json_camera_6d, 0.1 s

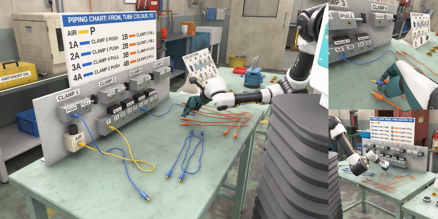R 100 20 1208, -51 81 29, -8 -38 92, 1, tips 16 36 124, 16 57 125, 7 45 63, -10 42 56, -22 42 51. Base. Camera 528, 1 -92 -38
{"arm": {"position": [0.100, 0.020, 1.208], "rotation": [-0.857, -0.447, -0.255, -0.078, -0.377, 0.923], "gripper": 0.001, "thumb": [0.016, 0.036, 0.124], "index": [0.016, 0.057, 0.125], "middle": [0.007, 0.045, 0.063], "ring": [-0.010, 0.042, 0.056], "little": [-0.022, 0.042, 0.051]}, "base": [0.000, 0.000, 0.000]}

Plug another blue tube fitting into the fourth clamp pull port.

{"arm": {"position": [0.093, -0.010, 1.234], "rotation": [-0.864, -0.475, -0.169, 0.031, -0.386, 0.922], "gripper": 0.000, "thumb": [0.017, 0.046, 0.120], "index": [0.017, 0.047, 0.122], "middle": [0.007, 0.045, 0.063], "ring": [-0.010, 0.042, 0.056], "little": [-0.022, 0.042, 0.051]}, "base": [0.000, 0.000, 0.000]}
